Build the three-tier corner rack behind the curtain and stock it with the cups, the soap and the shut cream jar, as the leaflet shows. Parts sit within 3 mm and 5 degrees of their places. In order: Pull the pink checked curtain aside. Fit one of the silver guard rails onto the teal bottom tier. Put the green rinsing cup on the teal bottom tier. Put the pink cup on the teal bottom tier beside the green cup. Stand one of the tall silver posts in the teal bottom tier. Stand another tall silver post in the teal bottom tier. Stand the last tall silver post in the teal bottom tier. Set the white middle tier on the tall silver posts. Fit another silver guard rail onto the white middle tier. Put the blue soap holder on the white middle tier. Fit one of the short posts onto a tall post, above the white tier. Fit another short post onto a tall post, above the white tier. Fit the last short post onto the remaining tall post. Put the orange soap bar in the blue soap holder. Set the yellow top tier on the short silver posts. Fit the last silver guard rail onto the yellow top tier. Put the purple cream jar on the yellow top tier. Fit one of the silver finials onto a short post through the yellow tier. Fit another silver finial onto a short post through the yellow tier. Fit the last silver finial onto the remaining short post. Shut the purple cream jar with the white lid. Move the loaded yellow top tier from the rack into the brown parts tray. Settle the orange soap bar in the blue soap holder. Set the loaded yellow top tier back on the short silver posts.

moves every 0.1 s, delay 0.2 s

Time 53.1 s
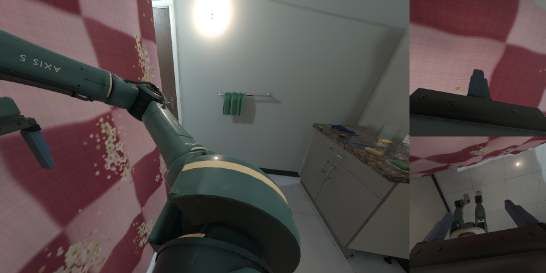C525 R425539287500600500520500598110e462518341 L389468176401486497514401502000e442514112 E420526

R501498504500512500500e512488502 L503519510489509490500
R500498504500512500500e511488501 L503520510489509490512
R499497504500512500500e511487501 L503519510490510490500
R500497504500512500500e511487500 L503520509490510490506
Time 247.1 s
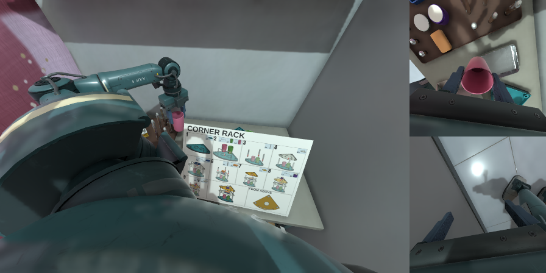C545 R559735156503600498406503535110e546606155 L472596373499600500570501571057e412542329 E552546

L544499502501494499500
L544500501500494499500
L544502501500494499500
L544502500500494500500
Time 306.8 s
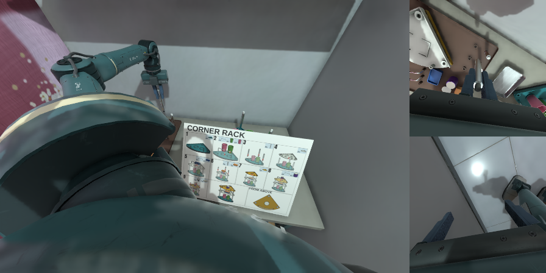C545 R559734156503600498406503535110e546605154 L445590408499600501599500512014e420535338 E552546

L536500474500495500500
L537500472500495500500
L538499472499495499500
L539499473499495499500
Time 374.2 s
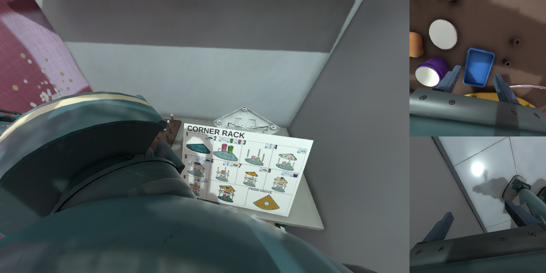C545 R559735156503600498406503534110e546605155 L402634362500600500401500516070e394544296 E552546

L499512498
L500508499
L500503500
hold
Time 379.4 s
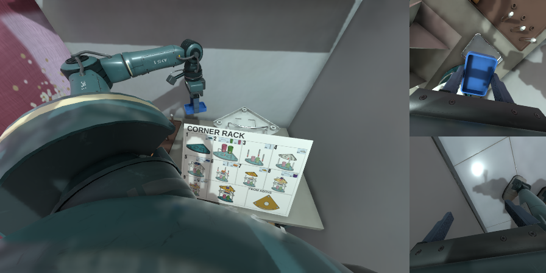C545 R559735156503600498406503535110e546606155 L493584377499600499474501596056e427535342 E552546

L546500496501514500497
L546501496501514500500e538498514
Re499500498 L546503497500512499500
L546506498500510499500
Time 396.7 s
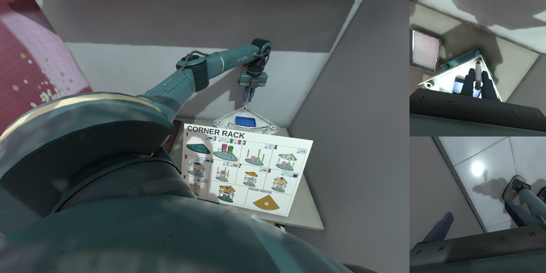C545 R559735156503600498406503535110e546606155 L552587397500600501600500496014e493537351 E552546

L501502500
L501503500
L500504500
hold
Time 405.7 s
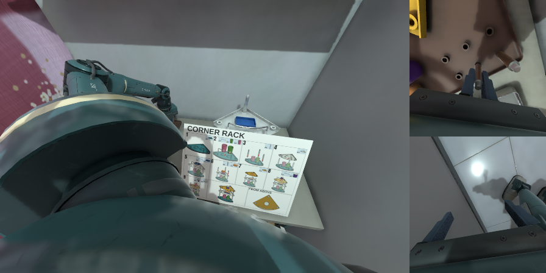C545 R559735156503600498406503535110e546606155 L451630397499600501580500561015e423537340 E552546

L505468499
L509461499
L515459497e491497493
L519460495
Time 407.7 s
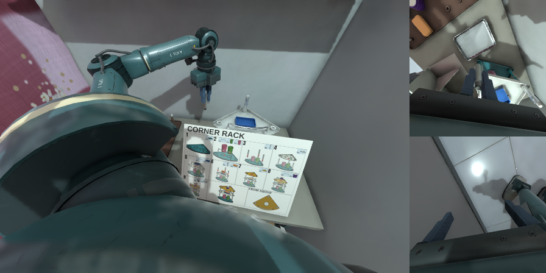C545 R559735156503600498406503534110e547606156 L504577379499600500580501561014e438536348 E552546

L546501491
L545501491e538499508
L544500490
L544499489
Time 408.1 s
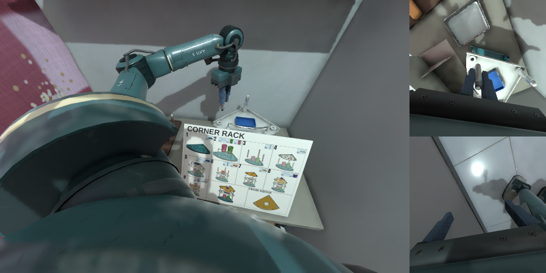C545 R559735156503600498406503535110e547606156 L523575375499600500579501561014e454537353 E552546

L544500490
L545500492
L544500491
L543500489
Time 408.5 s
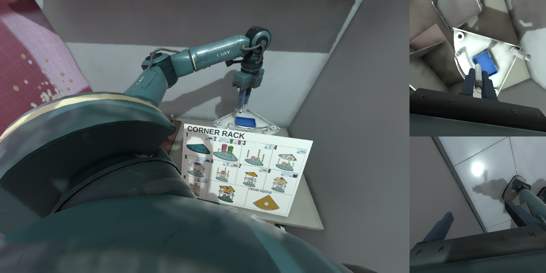C545 R559735156503600498406503535110e547606156 L542575371499600500579501561014e471537355 E552546

L543501490
L543503491
L539511493
L534519494
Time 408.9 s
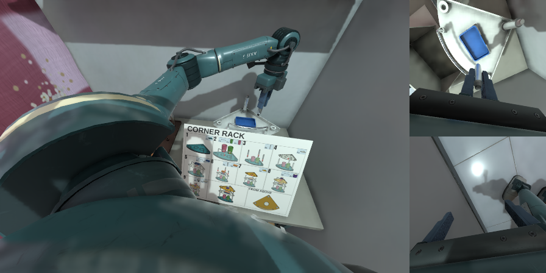C545 R559735156503600498406503535110e547606156 L560576367499600500579501561014e489536352 E552546

L526521496
L518518497
L508511498
hold
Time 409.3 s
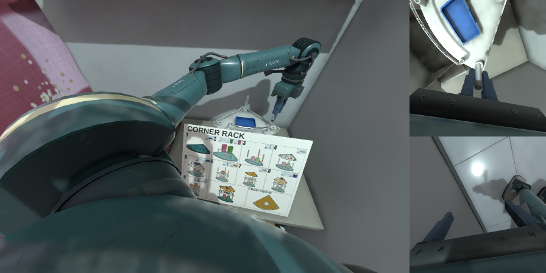C545 R559735156503600498406503535110e547606156 L575582364499600500579501561014e503538347 E552546

hold
hold
hold
L501505498
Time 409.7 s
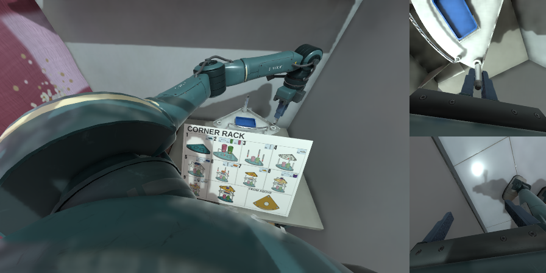C545 R559735156503600498406503535110e547606156 L577585363500600500580500561014e505539346 E552546

L501509497
L501508497
hold
L500500500
hold
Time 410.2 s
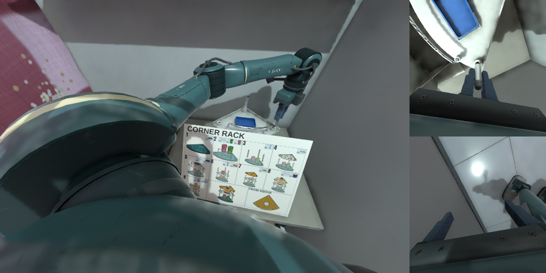C545 R559735156503600498406503535110e547606156 L577587362500600500580500561014e505540346 E552546

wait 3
L500501500
L500502499
L500503499
L500503500
L499503500
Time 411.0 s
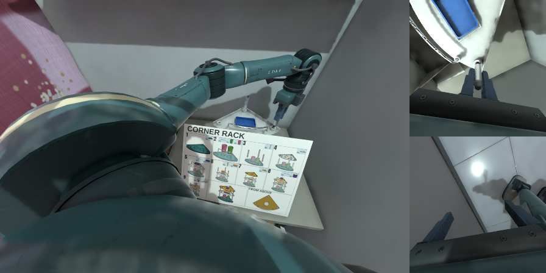C545 R559735156503600498406503535110e547606156 L577588362500600500580500561014e505540346 E552546

L499503500
L500503500
L500503500
L501503500
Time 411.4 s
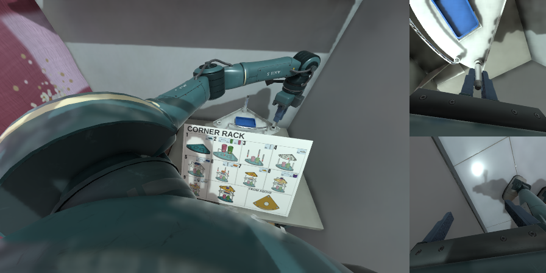C545 R559735156503600498406503535110e547606156 L577589362500600500580500561014e504541346 E552546

L500502500
L500503500
L500503501
L500503500
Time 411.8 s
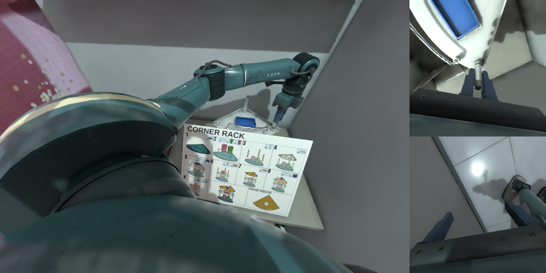C545 R559735156503600498406503535110e547606156 L577590362500600500580500561014e505541346 E552546

L500503500
L500503500
L500503500
L500504500
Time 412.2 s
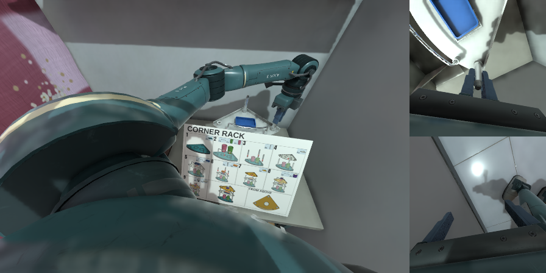C545 R559735156503600498406503535110e547606156 L577591362500600500580500561014e504542346 E552546

L500505500
L500506500
L500507500
L500508500
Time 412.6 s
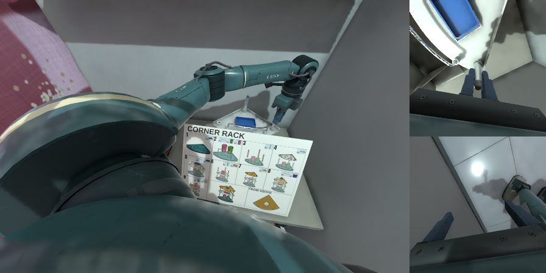C545 R559735156503600498406503535110e547606156 L577592363500600501580500561014e505542346 E552546

L500509500
L500510500
L500512500
L500513500
L500514501
L500515501
hold
L501502501
hold
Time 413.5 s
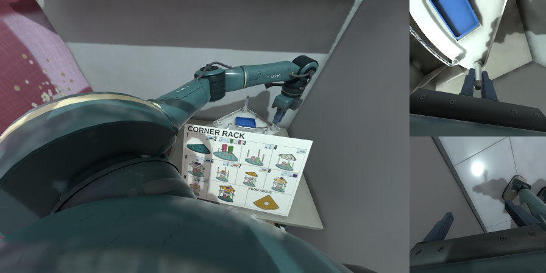C545 R559735157503600499406503535110e547606157 L578592363500600501580500561015e505542346 E552546

hold
L500502500
hold
hold
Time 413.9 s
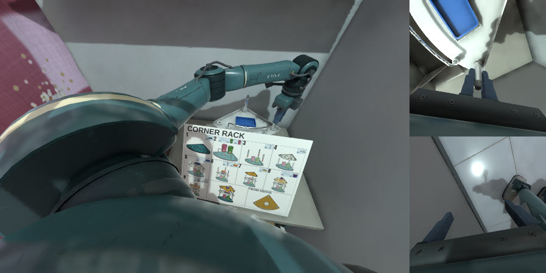C545 R559735156503600498406503535110e547606156 L578592363500600501579500561015e505542346 E552546

L500500500500500500500
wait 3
L500500500500500500521
hold
hold
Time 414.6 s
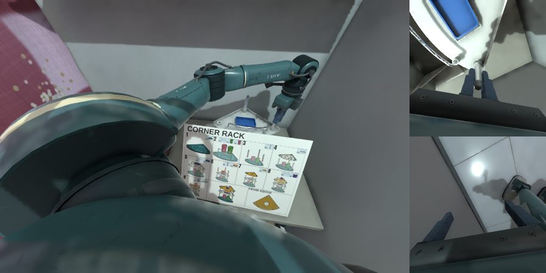C545 R559735156503600498406503535110e547606156 L577592362500600501579500561015e505542346 E552546

hold
hold
hold
L500490500499500500500
L499479500
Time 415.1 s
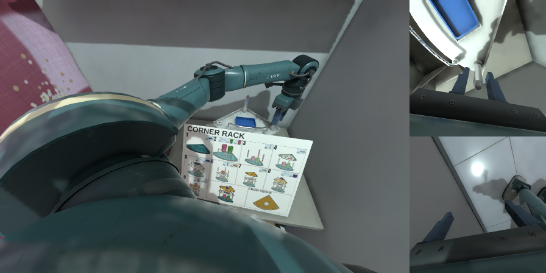C545 R559735156503600498406503535110e547606156 L577592362499600501579500561035e505542346 E552546

L498466500
L493461501500501500500
L480467504500502500500
L466479507500503500500
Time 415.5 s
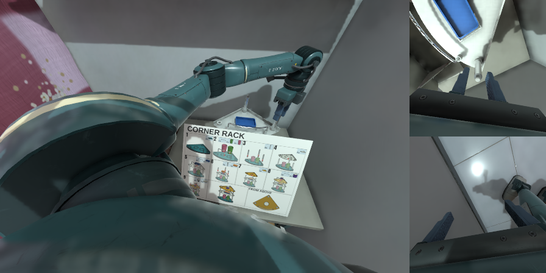C545 R559735156503600498406503535110e547606156 L577584362500600500579500561035e505538346 E552546

L455491510499504500500
L451498513499505500500
L450501513500505501500
L451499513500504501500
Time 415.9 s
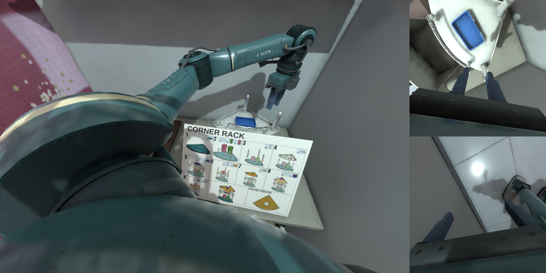C545 R559735156503600498406503535110e547606156 L564573365500600500582500557035e492535351 E552546

L451499512500504500500
L450500512499504500500
L449500512499505500500
L450500514500505501500
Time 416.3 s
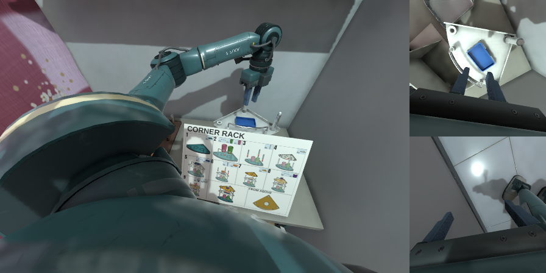C545 R559735156503600498406503535110e547606156 L543573371500600500586500552035e472536355 E552546

L451504515500505501500
L452509516500506500500
L452515518500508500500
L453519519500509500500
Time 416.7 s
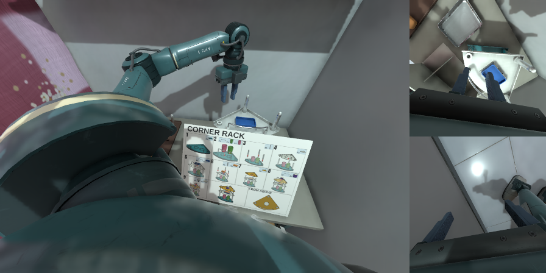C545 R559735156503600498406503535110e547606156 L522574377500600500589500545035e453537353 E552546

L457521520499510501500
L460521520500510501500
L459522521500509500500
L457522520500509500500
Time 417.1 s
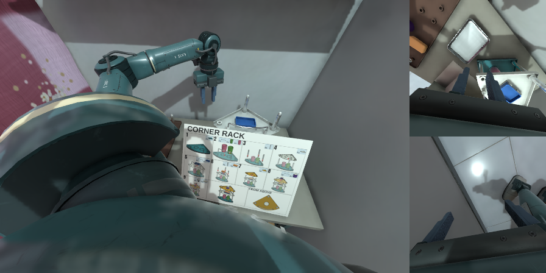C545 R559735156503600498406503535110e547606156 L502581385500600500594500533035e438537349 E552546

L455521520500510500500
L455520520500510500500
L456521519500509500500
L458523518501509500500
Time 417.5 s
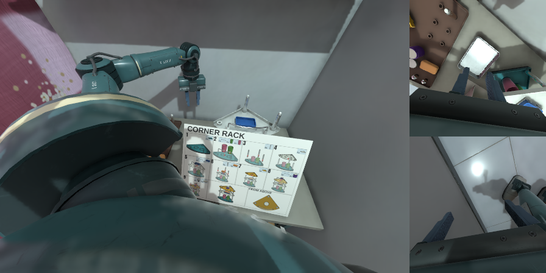C545 R559735156503600498406503535110e547606156 L484590393500600499598500520035e429536344 E552546

L463527520501509500500
L466531522500508500500
L469536522500507500500
L470539520500506500500
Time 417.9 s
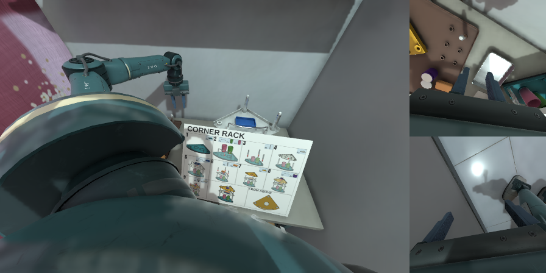C545 R559735156503600498406503535110e547606156 L467600402500600500600500506035e425536341 E552546

L477541515501504500500
L485541510501503501500
L493536505
L498528501
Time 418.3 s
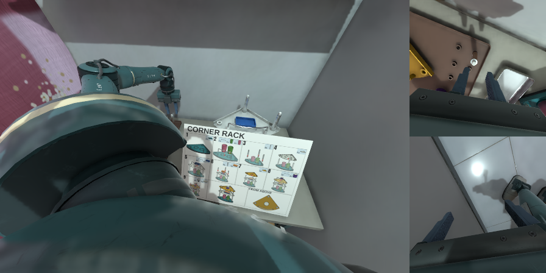C545 R559735156503600498406503535110e547606156 L455617410501600499600499498035e429540344 E552546

L500515499
L500505499
hold
hold
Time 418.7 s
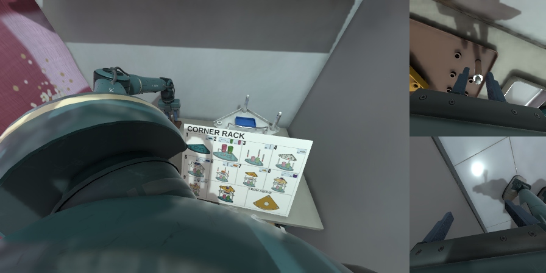C545 R559735156503600498406503535110e547606156 L452629411500600500600500496035e434544346 E552546

hold
L500505502
L500509504
L500508503
hold
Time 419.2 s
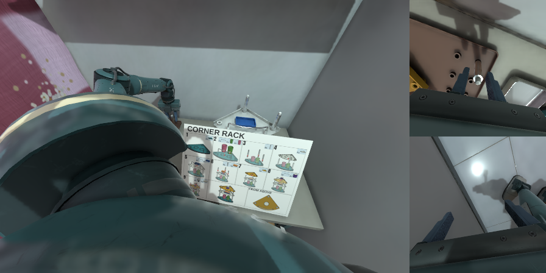C545 R559735156503600498406503535110e547606156 L452629411500600500600500497035e434544346 E552546

hold
hold
L500500500500500500464
hold
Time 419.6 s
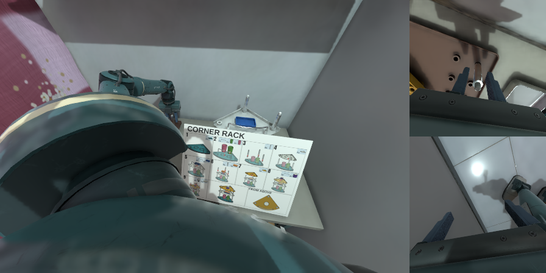C545 R559735156503600498406503535110e547606156 L452631412500600500600500496035e436546347 E552546

hold
hold
hold
hold
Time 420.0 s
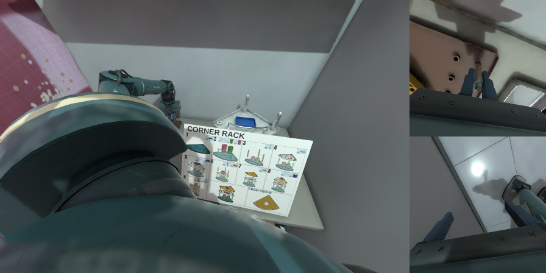C545 R559735156503600498406503535110e547606156 L452631412500600500600500496015e435546347 E552546

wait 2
L500490501
L501480501
L502470499501498499500
L504464495501497499500
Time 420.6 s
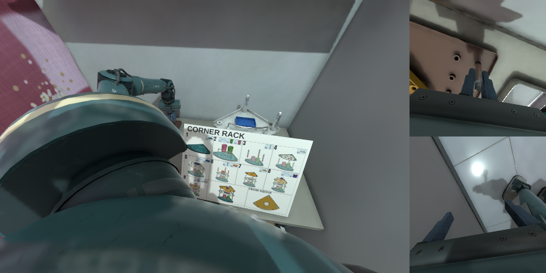C545 R559735156503600498406503535110e547606156 L452629412499600500600501496014e435545346 E552546

L508461490500495500500
L513462486499494500500
L516462484500493500500
L516461483500492500500
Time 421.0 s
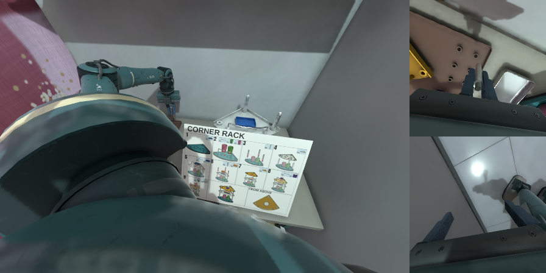C545 R559735156503600498406503535110e547606156 L455614409500600501600500502014e429539343 E552546

L519465482499492500500
L523471481499492500500
L528476481499492500500
L531478480500491499500
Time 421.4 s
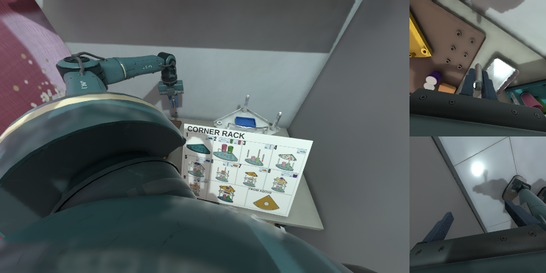C545 R559735156503600498406503535110e547606156 L463598402500600501599500513014e423535340 E552546

L534479480500491499500
L534479481499491500500
L535479482499491500500
L535480482500490500500
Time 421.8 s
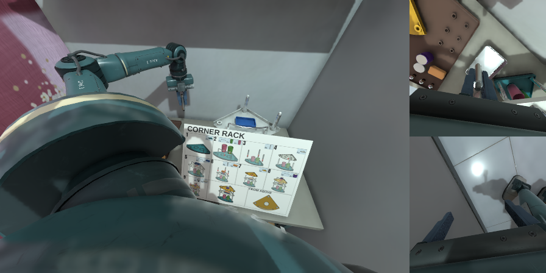C545 R559735156503600498406503535110e547606156 L476589393500600501597499526014e423534340 E552546

L536481481500490500500
L536483481500491500500e518501511
Re499500499 L537487482500491500500e521500512
L539491482500490500500
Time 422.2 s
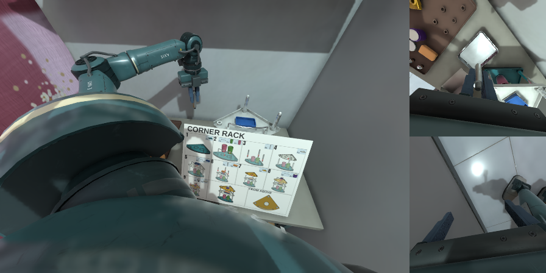C545 R559735156503600498406503535110e547606156 L491580385500600501592500540014e429536344 E552546

L540496482499490500500
L540500483499490499500
L535507485500490499500
L527514487500492500500
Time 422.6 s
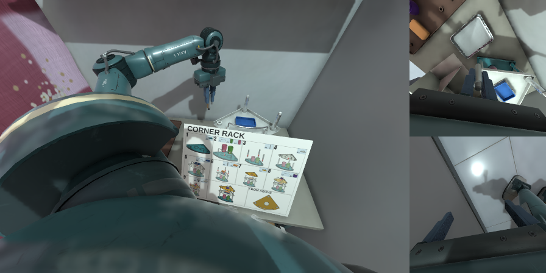C545 R559735156503600498406503535110e547606156 L508577378500600500585500552014e439536349 E552546

L516519492500495500500
L507520497
L501513500
hold
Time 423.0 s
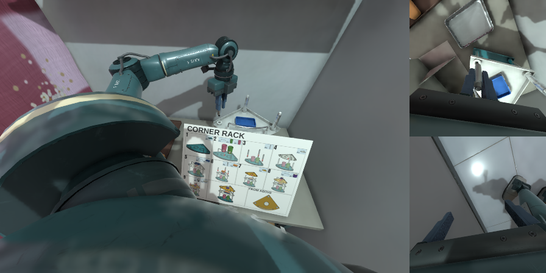C545 R559735156503600498406503535110e546606156 L518583373500600501579500561014e447539352 E552546

hold
L500500500
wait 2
L500503499
L501506498
L501508497
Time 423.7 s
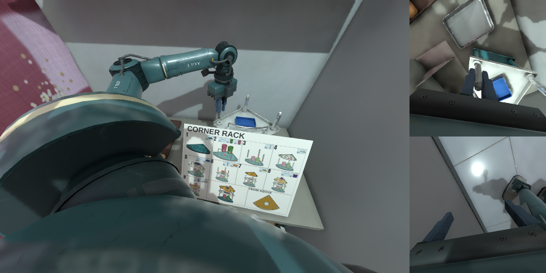C545 R559735156503600498406503535110e547606156 L518585373500600501580500561014e446539351 E552546

L501507497
L501504498
hold
hold
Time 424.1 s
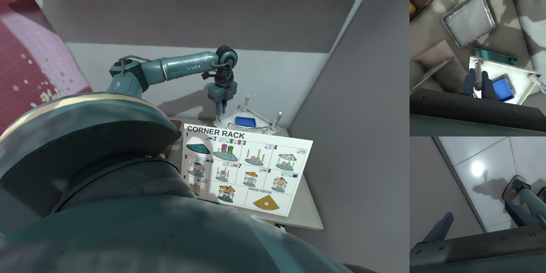C545 R559735156503600498406503535110e547606156 L518588372500600501580500560014e446540351 E552546

L500500500
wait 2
L500500499
L500501498
L500501498
L500502498
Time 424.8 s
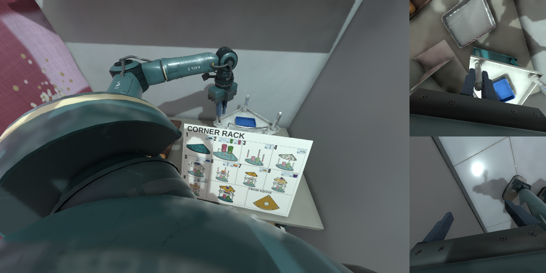C545 R559735156503600498406503535110e547606156 L518589372500600501580500560014e446540351 E552546

L500503499
L500504499
L500503500
L500503500
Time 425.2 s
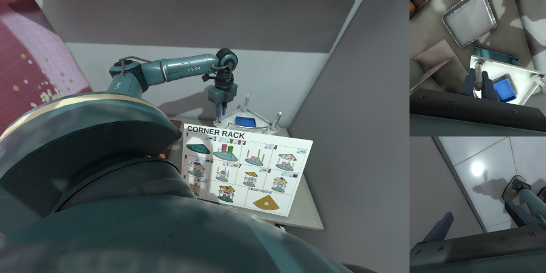C545 R559735156503600498406503535110e547606156 L518590371500600501580500561014e446540351 E552546

L500503500
L500503500
L500503500
L500503499
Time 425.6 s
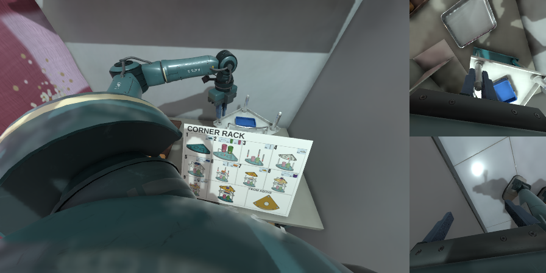C545 R559735156503600498406503535110e547606156 L518591371500600501580499561014e446541351 E552546

L501503499
L501502500
L500503500
L499504500
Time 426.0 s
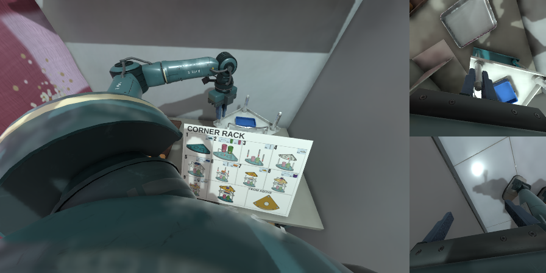C545 R559735156503600498406503535110e547606156 L518592371500600501580499561014e446541351 E552546

L499505500
L500505499
L500505499
L500506499
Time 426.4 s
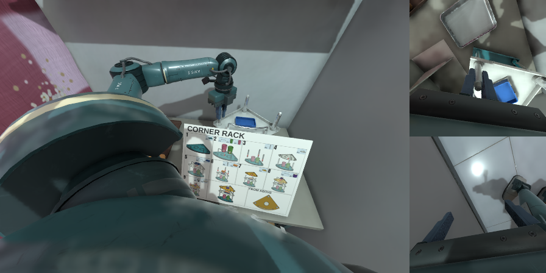C545 R559735156503600498406503535110e547606156 L518592371500600501580499561014e446541351 E552546

L499507500
L500509500
L500510500
L500511499
L499512500
L499513500
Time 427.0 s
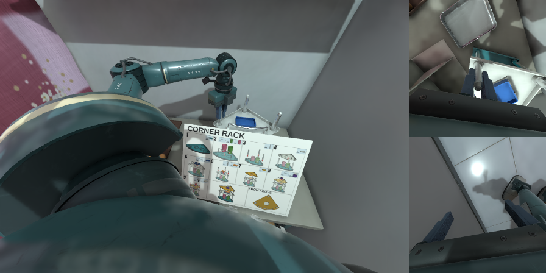C545 R559735156503600499406503535110e547606156 L518592372500600501580499561014e446541352 E552546

L499514500
L500501501
L500501500
hold
hold
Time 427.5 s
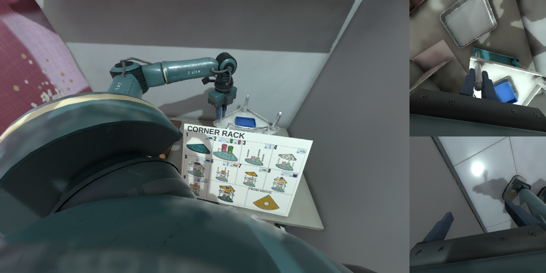C545 R559735156503600498406503535110e547606156 L518592371500600501580499561014e446541351 E552546

hold
hold
L500500500
hold
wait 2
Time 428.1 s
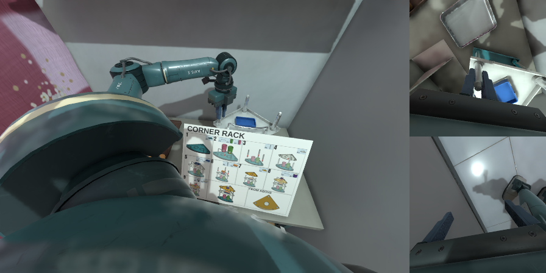C545 R559735156503600498406503535110e547606156 L518592371500600501580499561014e446541351 E552546

L500500500500500500521
hold
hold
hold
hold
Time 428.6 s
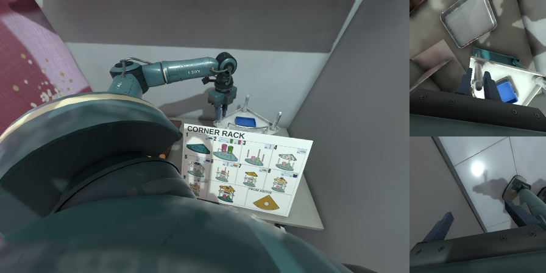C545 R559735156503600498406503535110e547606156 L518592371500600501580500561029e446541351 E552546

hold
L500490499
L499478499
L496466500
L490463502500500501528
